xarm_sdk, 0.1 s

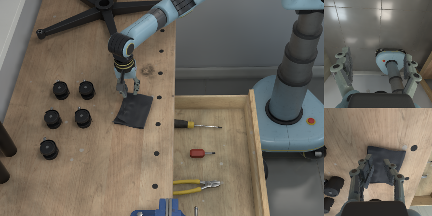R 412 -717 209, 0 1 -100, 4 100 1, 23. L 615 241 204, -1 0 -100, 0 -100 0, 104. Camera 1361 -504 1362, -60 -7 -80, -3 100 -6
right.set_servo_cartesian([411.5, -716.5, 209.4, 179.6, 0.2, 177.9])
right.set_gripper_position(188)
left.set_servo_cartesian([615.0, 241.0, 203.8, 180.0, 0.7, 0.0])
left.set_gripper_position(850)

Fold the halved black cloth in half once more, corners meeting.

right.set_servo_cartesian([452.5, -718.4, 214.8, 179.9, -0.3, 177.9])
right.set_gripper_position(247)
left.set_servo_cartesian([615.3, 240.8, 203.6, 180.0, 0.8, 0.0])
